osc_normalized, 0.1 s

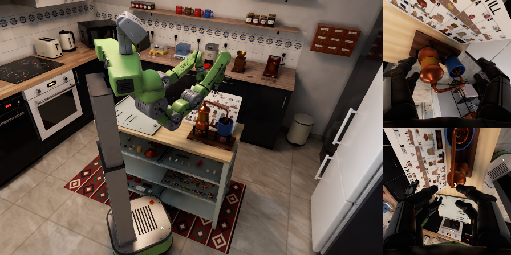R 584 68 426, 8 36 -93, -73 -61 -30, 34, tips 18 -25 146, 18 25 146, -18 25 147, -18 -25 146. L 619 218 328, 21 -34 -92, 91 -28 32, 119, tips 19 67 146, 18 -68 147, -18 -68 147, -18 67 147. Base. Camera -207 -1132 1109, 39 72 -58, 90 -44 6

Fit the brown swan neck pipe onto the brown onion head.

[0.000, -0.005, 0.056, 0.000, 0.000, 0.000, 0.46, 0.000, 0.000, 0.000, 0.000, 0.000, 0.000, 0.000, 0.000, 0.000, 0.000, 0.000, 0.000, 0.000, 0.000, 0.000, 0.000, 0.000, 0.000, -0.88, 0.000, 0.000, 0.000, 0.000, 0.000, 0.000, 0.000, 0.000, 0.000, 0.000, 0.000, 0.000, 0.000, 0.000, 0.000]
